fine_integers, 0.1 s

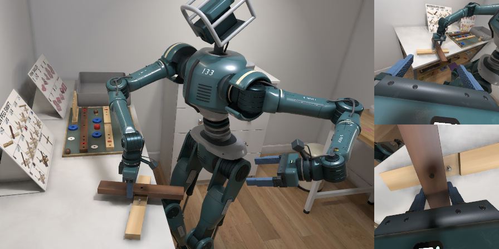R 418 50 47, 0 0 -100, 58 81 1, 50. L 209 426 302, 49 -79 -38, -85 -53 0, 110. Base. Camera 838 882 796, -55 -71 -44, -81 58 10
41768,4985,4717,9594,29889,79,4968,20901,42607,30223,19515,-10850,13158,11000,0,0,0

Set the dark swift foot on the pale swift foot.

41917,5060,4821,9608,29907,88,4005,20920,42576,30240,19512,-10853,13160,11000,-19,-10,0
